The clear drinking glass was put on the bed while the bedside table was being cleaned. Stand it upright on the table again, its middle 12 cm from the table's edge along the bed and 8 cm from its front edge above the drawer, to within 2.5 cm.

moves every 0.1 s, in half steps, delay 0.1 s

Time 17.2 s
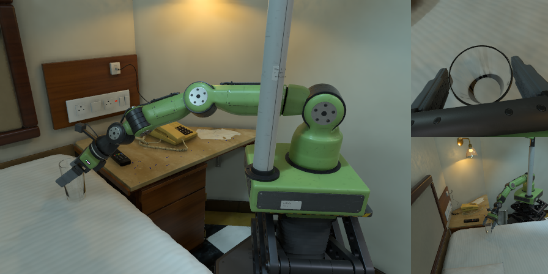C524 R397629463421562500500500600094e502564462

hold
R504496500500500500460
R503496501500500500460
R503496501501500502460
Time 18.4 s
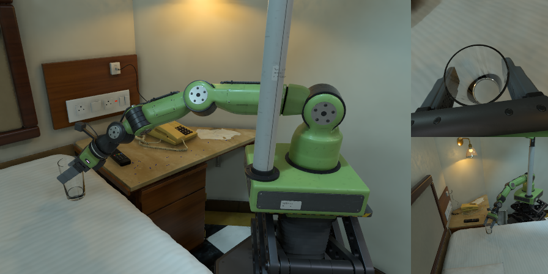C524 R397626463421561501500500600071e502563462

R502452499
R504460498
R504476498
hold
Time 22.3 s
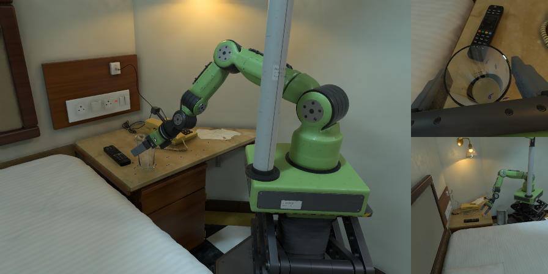C524 R445630518427562530539500592094e524540499

R520480491
R534466484
R548452480
R554438479e530428488
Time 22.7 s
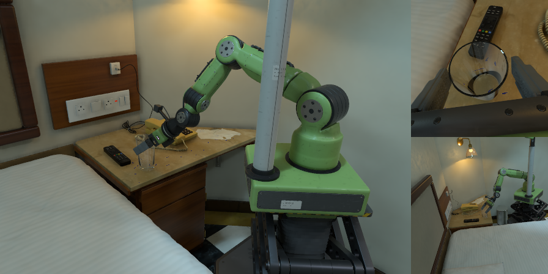C524 R449627516427562530539500592094e527535499

R554426479
R546426480
R537438485
R524460489
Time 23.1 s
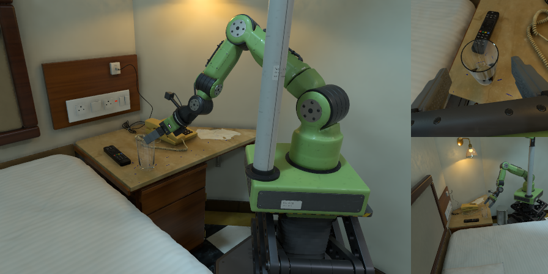C524 R459613512427561530539500592094e534520496

hold
R502494499
hold
R502496499
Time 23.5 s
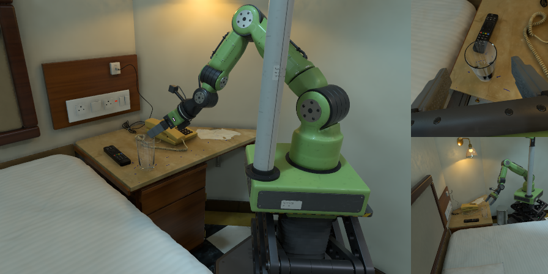C524 R462608511427562530539500592094e537515494

hold
hold
R501496497
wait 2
R502496499
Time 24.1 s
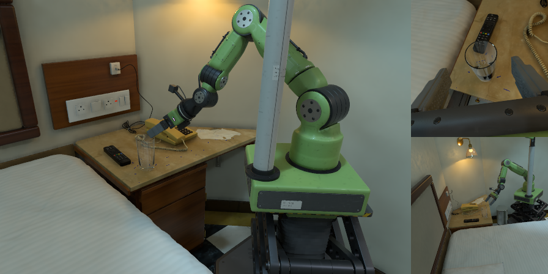C524 R462608510427562530539500592094e537515494

hold
hold
hold
hold
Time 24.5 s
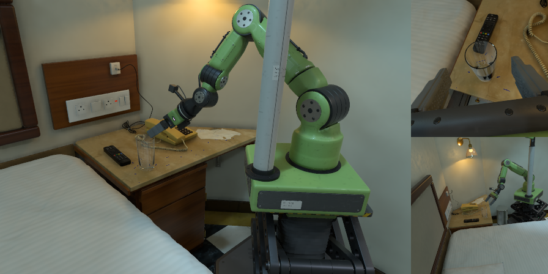C524 R462608511427562530539500592094e537514494

hold
hold
hold
hold
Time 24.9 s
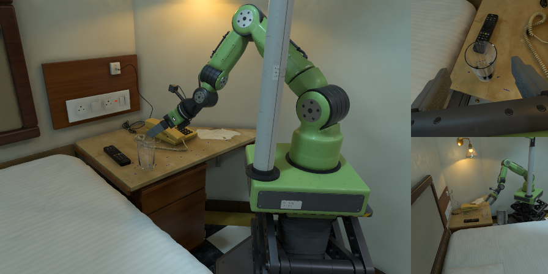C524 R462608511427562530539500592094e537514494

done
